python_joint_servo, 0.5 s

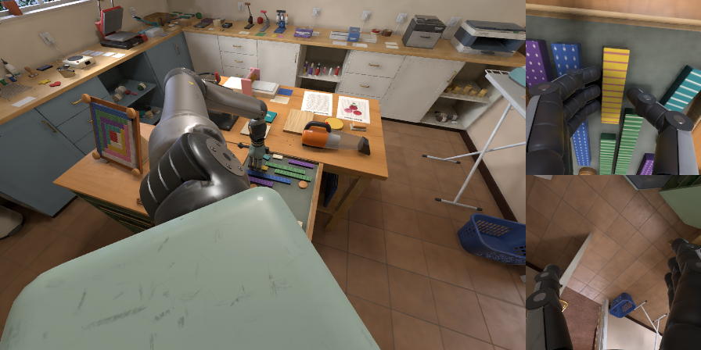R joints -3 135 20 123 -72 44 50, 390 -358 443, 0 0 -100, 0 100 0, 126, tips 0 -75 145, 23 74 147, 0 74 147, -23 74 147. L joints 36 86 -70 82 -58 3 -48, 334 630 22, -2 -2 -100, 69 72 -3, 31, tips 0 25 144, 23 -24 146, 0 -23 146, -23 -23 146. Torso joints 866. Base. Head 64 52. Camera 84 67 728, 27 55 -79, 90 -44 0
right.servo_j([-0.055, 2.350, 0.353, 2.151, -1.257, 0.767, 0.876])
right.gripper.move(0.126)
right.move_thumb(0.000, -0.075, 0.145)
right.move_index(0.023, 0.074, 0.147)
right.move_middle(0.000, 0.074, 0.147)
right.move_ring(-0.023, 0.074, 0.147)
left.servo_j([0.635, 1.505, -1.220, 1.431, -1.006, 0.045, -0.843])
left.gripper.move(0.031)
left.move_thumb(0.000, 0.025, 0.144)
left.move_index(0.023, -0.024, 0.146)
left.move_middle(0.000, -0.023, 0.146)
left.move_ring(-0.023, -0.023, 0.146)
torso.move(0.866)
base.move(0.000, 0.000, 0.000)
head.move(1.113, 0.906)

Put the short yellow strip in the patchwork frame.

right.servo_j([-0.055, 2.352, 0.354, 2.150, -1.257, 0.769, 0.876])
left.servo_j([0.634, 1.501, -1.222, 1.427, -1.006, 0.046, -0.845])
left.gripper.move(0.010)
left.move_thumb(0.000, 0.019, 0.145)
left.move_index(0.023, -0.017, 0.146)
left.move_middle(0.000, -0.016, 0.146)
left.move_ring(-0.023, -0.016, 0.146)
head.move(1.112, 0.906)
